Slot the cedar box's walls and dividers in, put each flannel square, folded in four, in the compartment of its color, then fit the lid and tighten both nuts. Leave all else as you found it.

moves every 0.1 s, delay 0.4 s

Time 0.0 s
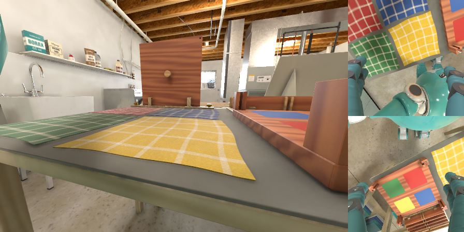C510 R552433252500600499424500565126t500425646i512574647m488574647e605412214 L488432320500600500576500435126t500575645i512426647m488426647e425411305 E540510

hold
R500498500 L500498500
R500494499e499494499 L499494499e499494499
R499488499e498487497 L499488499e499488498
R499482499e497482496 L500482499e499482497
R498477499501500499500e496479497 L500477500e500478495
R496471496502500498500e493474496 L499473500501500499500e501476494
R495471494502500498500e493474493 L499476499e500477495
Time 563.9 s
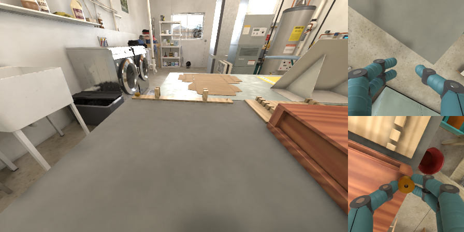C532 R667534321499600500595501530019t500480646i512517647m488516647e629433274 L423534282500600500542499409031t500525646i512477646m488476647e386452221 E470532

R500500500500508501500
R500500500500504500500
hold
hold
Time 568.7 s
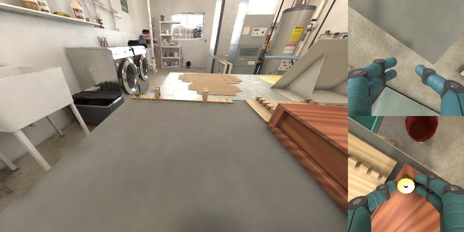C532 R667534322499600501557501418031t500475646i512523647m488524647e627432276 L423534282500600500542499409031t500525646i512477646m488476647e386452221 E470532

R500500500501470500500
R500500500501470500500
R500500500500470500500
R500500500500470500500
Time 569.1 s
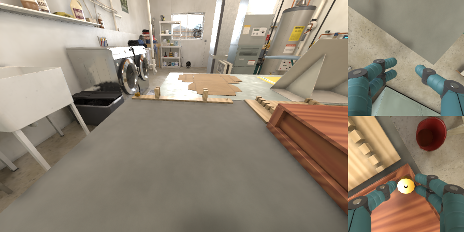C532 R667534321499600501588501453031t500475646i512523647m488524647e628432276 L423534282500600500542499409031t500525646i512477646m488476647e386452221 E470532

R500500501500470500500
R500500500500469500500
R500500500500469500500
R500500500500470500500
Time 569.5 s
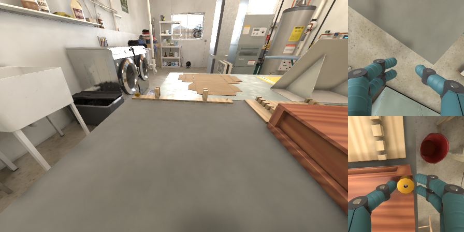C532 R667534321498600501600502497031t500475646i512523647m488524647e629433275 L423534282500600500542499409031t500525646i512477646m488476647e386452221 E470532

R500500500501470500500
R499500500501470500500
R499500500500470500500
R500500500500470500500
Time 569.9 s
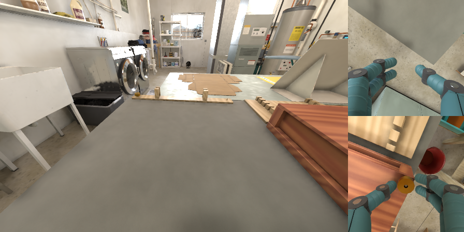C532 R668534321498600500590502543031t500475646i512523647m488524647e629433274 L423534282500600500542499409031t500525646i512477646m488476647e386452221 E470532

R501500500500470500500
R501500500500470499500
R500500500500476500500
R500500499500489500500
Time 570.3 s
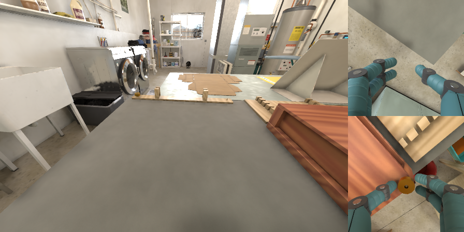C532 R667534321498600500562501578031t500475646i512523647m488524647e630434273 L423534282500600500542499409031t500525646i512477646m488476647e386452221 E470532

R500500500
R500499500500500500500
hold
R500500501
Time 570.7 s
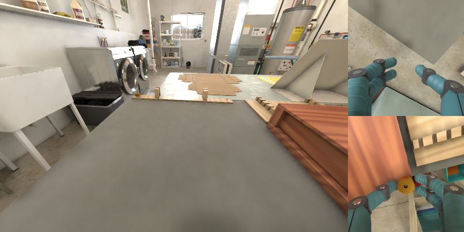C532 R668534321499600499528501596031t500475646i512523647m488524647e630434272 L423534282500600500542499409031t500525646i512477646m488476647e386452221 E470532

hold
hold
hold
Rt500506500i500495500m500494500
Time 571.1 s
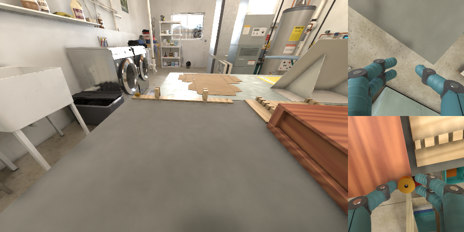C532 R668534321499600500527501596031t500475646i512523647m488524647e630434272 L423534282500600500542499409031t500525646i512477646m488476647e386452221 E470532

hold
Rt500506500i500495500m500494500
Rt500500499i500495500m500494499
Ri500495500m500494499
R500500500t500504499i500498499m500497499
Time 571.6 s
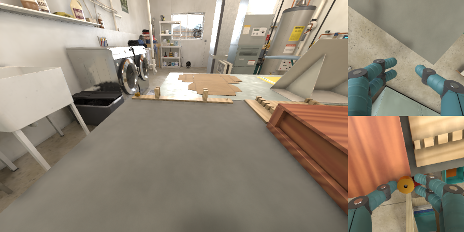C532 R668534321499600499528501596024t500479646i512520647m488520647e630434272 L423534282500600500542499409031t500525646i512477646m488476647e386452221 E470532

Rt500510498i500496498m500495498
Rt500513496i500494497m500493497
Rt500513495i500493497m500491496
Rm500491497
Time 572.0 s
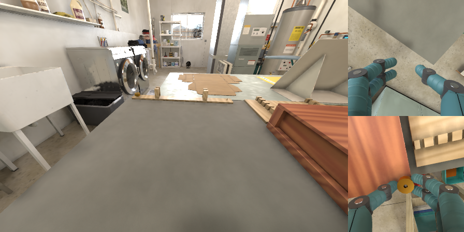C532 R668534321499600500528501596021t500478646i512516647m488516647e630434272 L423534282500600500542499409031t500525646i512477646m488476647e386452221 E470532

Rt500512496
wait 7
R500500501500509500500
R500500500500525500500
R500499500500536500500
R500500500500539500500
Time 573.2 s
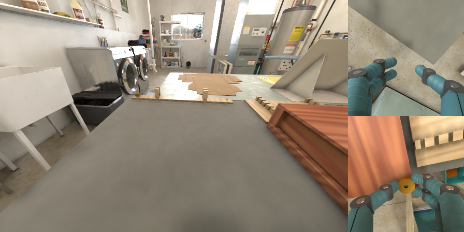C532 R668534321499600499528501596019t500481646i512517646m488516647e630434272 L423534282500600500542500409031t500525646i512477646m488476647e386452221 E470532

R500500500500539500500
R500499500500539500500
R500500500500539500500
R500500500500539500500
